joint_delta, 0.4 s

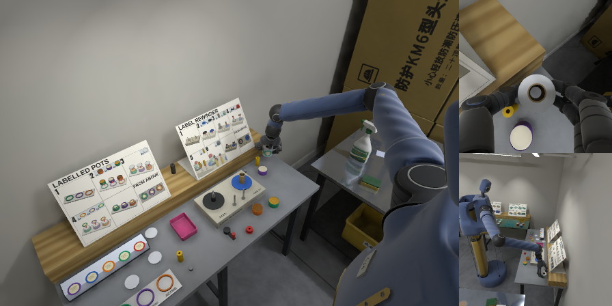R joints 76 78 -100 88 -57 -29 -109, 673 -859 93, 20 -42 -88, -90 -43 0, 51, tips 0 -37 176, 15 36 178, -15 37 178. Torso joints 839. Base. Camera 279 354 1155, 36 -67 -66, -88 -47 0

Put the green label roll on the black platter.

R571517495588440493471485t500517496i500488497m500485497 T499 B500500500
